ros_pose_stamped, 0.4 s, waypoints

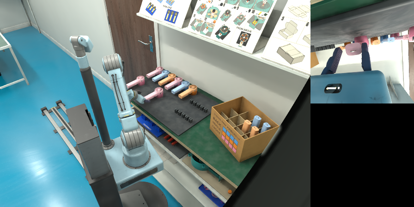R 300 398 52, 77 16 -62, -21 98 0, 52. Base. Camera -178 -881 1085, 32 71 -63, 89 -46 -7
pose: {position: {x: 0.3002, y: 0.3977, z: 0.0516}, orientation: {x: -0.094, y: 0.895, z: 0.046, w: 0.433}}
gripper: {position: 0.0521}
base: {forward: 0.0000, left: 0.0000, turn_left: 0.000}

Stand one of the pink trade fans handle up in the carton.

pose: {position: {x: 0.3029, y: 0.3967, z: 0.0495}, orientation: {x: -0.095, y: 0.895, z: 0.045, w: 0.433}}
